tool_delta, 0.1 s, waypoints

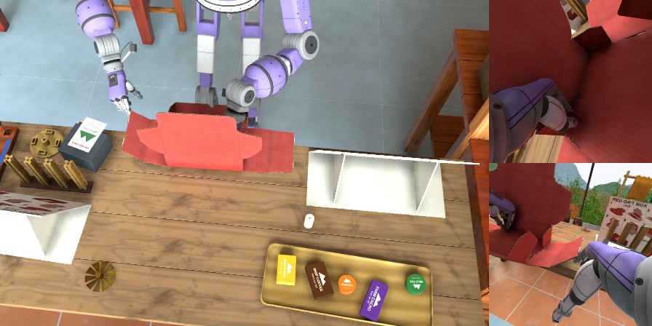R -389 1324 946, 38 90 -21, -9 -20 -98, 72, tips 15 -12 123, 14 105 124, 6 44 74, -10 40 66. L -73 1331 762, 20 95 -22, 71 1 70, 0, tips 15 -37 124, 17 -49 125, 7 -46 59, -10 -43 56. Base. Camera 2142, -1 88 48, 100 2 0

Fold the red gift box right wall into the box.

R551514492487481496499t500500500i503501500m500500499r500500499 L505503516499501501500t504475490i505521489m500501504r500500500 B500500500
